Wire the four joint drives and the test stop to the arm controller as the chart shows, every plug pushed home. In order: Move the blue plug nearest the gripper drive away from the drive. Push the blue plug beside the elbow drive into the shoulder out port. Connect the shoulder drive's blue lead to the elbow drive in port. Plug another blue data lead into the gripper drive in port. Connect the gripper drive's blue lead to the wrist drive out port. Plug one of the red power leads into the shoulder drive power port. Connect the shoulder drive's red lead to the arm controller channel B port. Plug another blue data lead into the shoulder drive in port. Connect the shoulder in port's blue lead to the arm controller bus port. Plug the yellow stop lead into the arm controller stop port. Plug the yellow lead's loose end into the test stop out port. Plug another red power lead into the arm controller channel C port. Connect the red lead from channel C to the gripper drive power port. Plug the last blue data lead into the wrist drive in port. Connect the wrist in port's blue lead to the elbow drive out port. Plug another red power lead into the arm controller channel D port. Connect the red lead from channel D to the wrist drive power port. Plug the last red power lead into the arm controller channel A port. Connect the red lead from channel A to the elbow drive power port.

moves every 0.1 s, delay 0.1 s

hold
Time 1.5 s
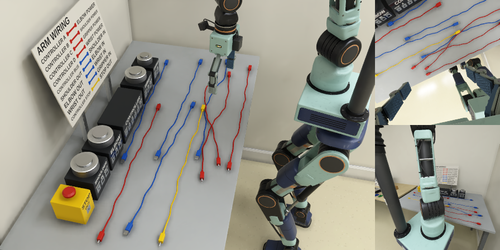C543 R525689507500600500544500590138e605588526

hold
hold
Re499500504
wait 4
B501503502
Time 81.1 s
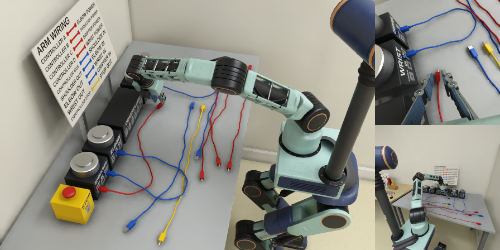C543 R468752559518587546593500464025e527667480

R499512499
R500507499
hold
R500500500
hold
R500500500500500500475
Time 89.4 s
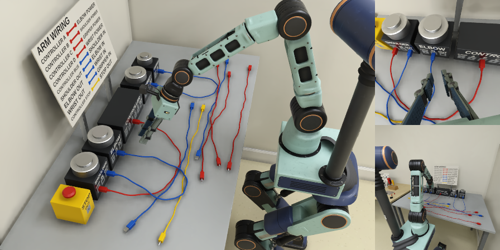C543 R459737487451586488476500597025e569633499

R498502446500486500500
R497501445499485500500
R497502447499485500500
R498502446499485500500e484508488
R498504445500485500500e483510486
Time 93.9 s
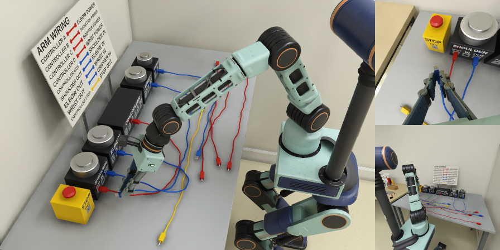C543 R449738438452586485472500596013e558641475

R486511525501518500500
R485513522500518500500
R485516518500518500500
R487515513500517500500
R490512509501516500500
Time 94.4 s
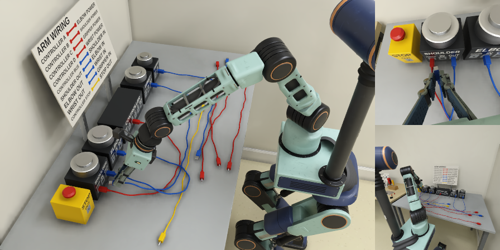C543 R441745452451587504509501600013e553648466

R494508506501514500500
R497504502500508501500
hold
hold
hold
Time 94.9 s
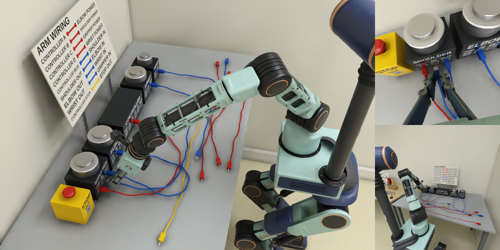C543 R439748454451587512525500597013e552651461

R497501501
R494502502
R494502502
R494501501
R491500502
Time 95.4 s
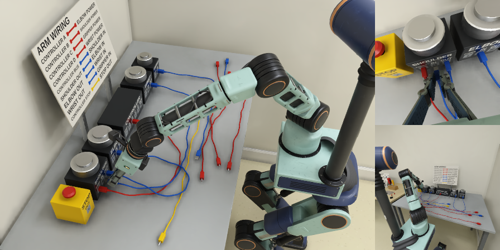C543 R437749454451587512525500597013e550652461

R489500503
hold
hold
hold
R494501501
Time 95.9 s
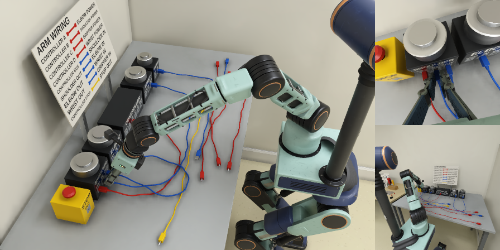C543 R434748455452587512525500597013e548654462

R491502502
R489503503
R488503503
hold
hold
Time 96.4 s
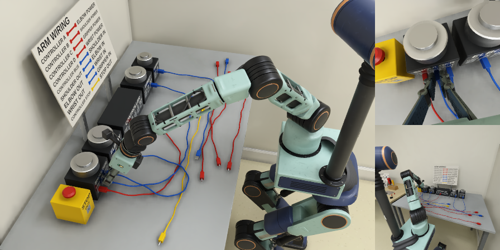C543 R433748455453587512525500597013e546655462

R497502501
R501501500
R502500500
hold
R501500500
hold
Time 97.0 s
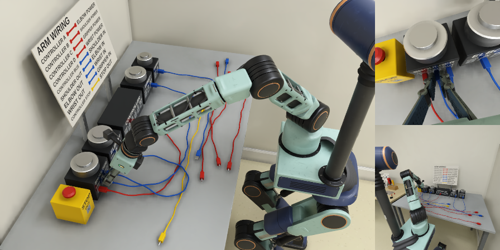C543 R433749455451586512524501597013e547654462

R501500500500500499512
hold
hold
hold
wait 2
R509490500500507500500
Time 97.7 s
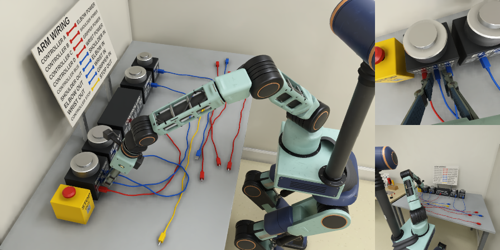C543 R433749455452587512524500597025e547654462

R519481502500513500500
R528476510501516501500
R532478522501517500500e529485493
R534483533500518500500
R534490542500518500500
